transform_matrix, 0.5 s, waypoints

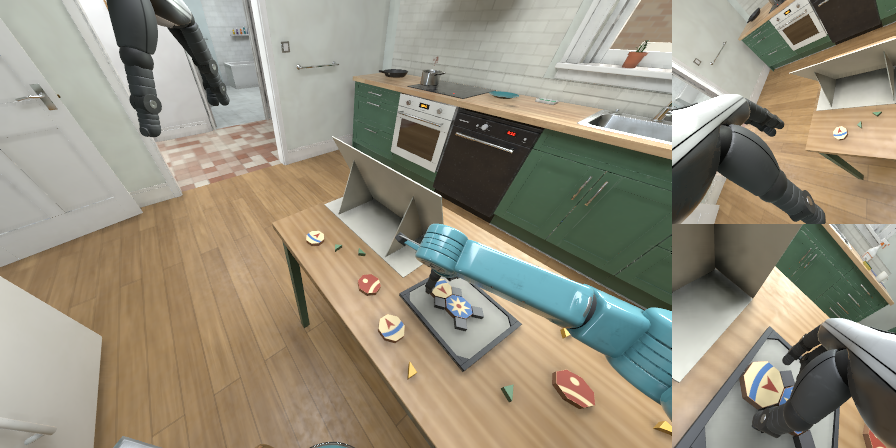R 521 -184 57, 0 0 -100, 63 -77 0, 45, tips 15 6 124, 15 88 125, 6 44 68. L 401 235 468, 0 0 -100, -100 0 0, 96, tips 15 12 123, 21 -106 124, 4 -106 125. Base. Camera 154 16 540, 73 14 -67, 19 -98 0
right matrix: 0.774 0.633 0.001 0.521 0.633 -0.774 0.000 -0.184 0.001 0.000 -1.000 0.057; gripper: 0.045; thumb: 0.015 0.006 0.124; index: 0.015 0.088 0.125; middle: 0.006 0.044 0.068
left matrix: 0.000 -1.000 0.002 0.401 -1.000 0.000 0.002 0.235 -0.002 -0.002 -1.000 0.468; gripper: 0.096; thumb: 0.015 0.012 0.123; index: 0.021 -0.106 0.124; middle: 0.004 -0.106 0.125
base: 0.000 0.000 0.000

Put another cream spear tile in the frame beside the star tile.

right matrix: 0.761 0.648 -0.001 0.405 0.648 -0.761 0.000 -0.070 -0.001 -0.001 -1.000 0.047; gripper: 0.046; thumb: 0.015 0.005 0.124; index: 0.015 0.089 0.125; middle: 0.006 0.044 0.074
left matrix: 0.000 -1.000 0.002 0.401 -1.000 0.000 0.002 0.236 -0.002 -0.002 -1.000 0.468
